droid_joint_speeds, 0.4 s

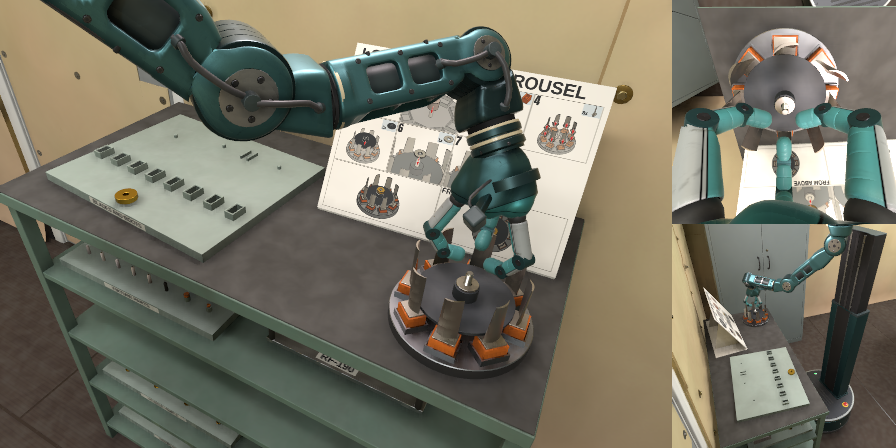R joints 50 38 57 -40 -88 -100, 357 -438 114, 0 0 -100, 66 75 0, 31, tips 0 -24 136, 20 12 136, -21 12 136. Torso joints 827. Base. Camera -165 -396 523, 77 22 -59, 30 -95 4

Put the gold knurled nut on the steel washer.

[0.00, 0.00, 0.22, 0.00, -0.18, -0.14, 0.79, 0.000, 0.000, 0.000, 0.000, 0.000, 0.000, 0.000, 0.000, 0.000, 0.000, 0.000, 0.000, 0.000]
